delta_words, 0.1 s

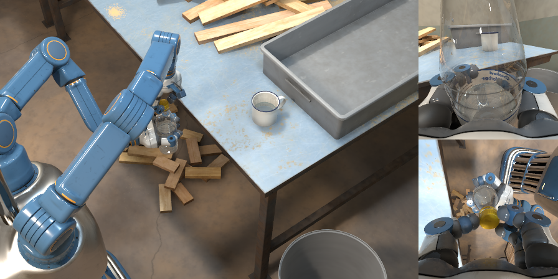R -158 1384 1255, -9 99 -7, -79 -11 -60, 22, tips 0 -23 107, 16 21 109, -16 22 109. L -134 1511 1259, 97 0 23, 23 0 -97, 23, tips 0 23 113, 15 -22 116, -15 -22 115. Camera 1535, -1 78 63, 100 2 0

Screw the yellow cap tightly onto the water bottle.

R down 3 near 1 tipaway 1 tipright 1 open 5t500497500i500503500m500503500 L up 1 tipaway 0 close 15t500489495i501510496m501510496
